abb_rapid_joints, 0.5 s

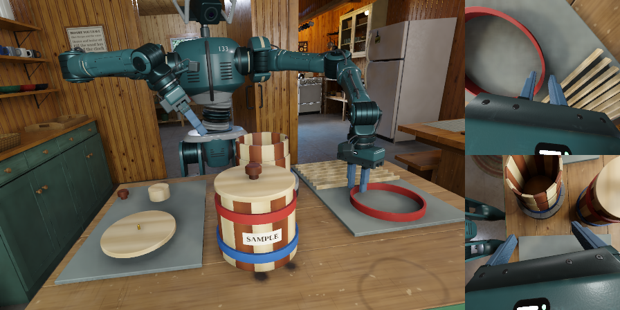R joints 93 37 -92 95 -67 67 136, 468 -50 235, -7 49 -87, 99 14 0, 110. L joints 81 47 -108 64 95 -65 -48, 537 383 31, 0 0 -100, -91 -42 0, 26. Torso joints 490. Base. Camera 1155 -17 372, -95 7 -32, 10 99 -8
T_ROB_R: MoveAbsJ [93.0,36.7,-92.3,95.4,-67.3,66.7,136.0], vmax, fine, tool0;
T_ROB_R: g_MoveTo 110.0;
T_ROB_L: MoveAbsJ [81.0,47.2,-108.2,64.5,95.3,-65.0,-47.8], vmax, fine, tool0;
T_ROB_L: g_MoveTo 25.8;
Set_torso [490.5];
Set_base [0.0,0.0,0.0];

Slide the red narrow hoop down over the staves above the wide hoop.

T_ROB_L: MoveAbsJ [81.2,47.4,-108.3,64.9,95.1,-65.0,-47.5], vmax, fine, tool0;
T_ROB_L: g_MoveTo 0.0;
Set_base [0.0,-0.2,0.0];
